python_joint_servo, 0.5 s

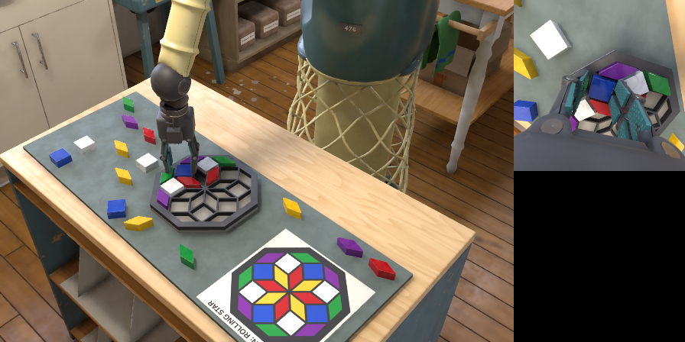R joints 138 -1 -10 112 16 -28 -40, 686 -299 66, 0 0 -100, -32 95 0, 48. Torso joints 655. Base. Camera 1649 229 987, -71 -25 -66, -32 95 -1
arm.servo_j([2.411, -0.021, -0.173, 1.950, 0.280, -0.491, -0.691])
arm.gripper.move(0.048)
torso.move(0.655)
base.move(0.000, 0.000, 0.000)

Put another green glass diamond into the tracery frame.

arm.servo_j([2.493, 0.088, -0.257, 2.068, 0.206, -0.435, -0.847])
arm.gripper.move(0.042)
